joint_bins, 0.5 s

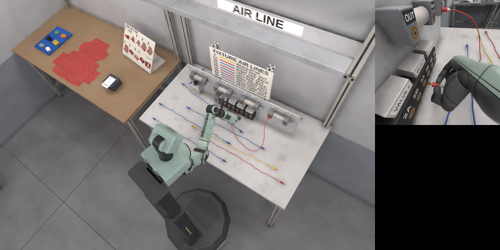R joints -29 23 85 -37 -89 118, 705 189 48, 54 23 -81, 16 -97 -18, 1, tips 22 41 129, 25 67 131, 8 54 75, -14 52 68. Torso joints 698. Base. Camera -129 -599 1925, 24 46 -86, 73 -67 -15

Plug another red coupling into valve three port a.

129 131 121 128 132 130 1 129 129 127 128 127 127 128 128 128 128 128 128 128 128 128 128
